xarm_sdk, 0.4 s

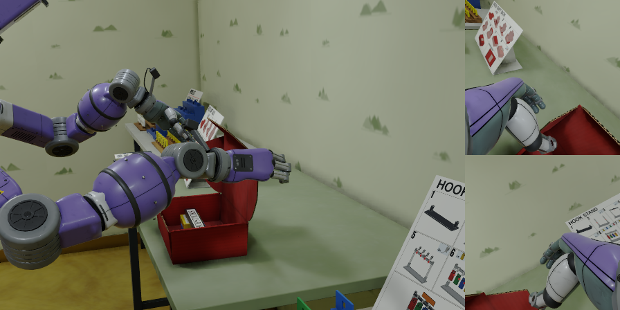R 703 -226 1027, 53 72 -45, 84 -52 17, 54, tips 14 12 124, 21 82 125, 3 81 125, -13 82 121. L 634 151 1038, 51 -56 -65, -52 -81 29, 54, tips 15 -12 125, 21 -81 126, 4 -81 125, -13 -82 122. Base. Camera 301 -1289 1305, 29 93 -21, 95 -30 -3
right.set_servo_cartesian([703.4, -226.0, 1026.6, 159.5, -61.2, 76.5])
right.set_gripper_position(476)
right.move_thumb(14.5, 12.5, 124.0)
right.move_index(20.5, 81.6, 125.0)
right.move_middle(3.5, 80.9, 124.9)
right.move_ring(-12.6, 81.8, 121.5)
left.set_servo_cartesian([634.1, 150.5, 1038.4, 156.2, -44.6, -15.5])
left.set_gripper_position(481)
left.move_thumb(15.2, -12.1, 124.8)
left.move_index(21.2, -81.4, 125.6)
left.move_middle(4.0, -81.4, 125.3)
left.move_ring(-12.6, -81.9, 121.6)
base.move(0.0, 0.0, 0.0)

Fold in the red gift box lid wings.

right.set_servo_cartesian([703.1, -222.3, 1026.0, 159.2, -61.3, 76.7])
right.set_gripper_position(473)
right.move_thumb(14.6, 11.8, 124.2)
right.move_index(20.7, 81.5, 125.5)
right.move_middle(3.5, 80.5, 125.3)
right.move_ring(-12.6, 82.1, 121.5)
left.set_servo_cartesian([637.5, 148.9, 1035.8, 156.3, -44.9, -15.3])
left.set_gripper_position(484)
left.move_thumb(15.2, -11.9, 124.8)
left.move_index(21.2, -81.7, 125.6)
left.move_middle(4.0, -81.5, 125.2)
left.move_ring(-12.5, -82.2, 121.6)
base.move(0.0, 0.1, 0.0)
